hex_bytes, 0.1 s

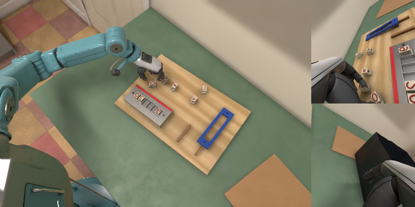R 57 737 -113, 0 100 0, 100 0 4, 96, tips 15 -12 123, 21 106 124, 4 106 125. L -38 780 460, 0 100 -1, -100 0 5, 23, tips 15 -20 124, 15 -73 125, 7 -43 74. Base. Camera 1655, -3 91 41, 100 3 0

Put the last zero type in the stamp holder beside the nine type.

8008008008008008000008008008008008008008008008007FD7FE85A800800800C23800800800800800800800800800800800800
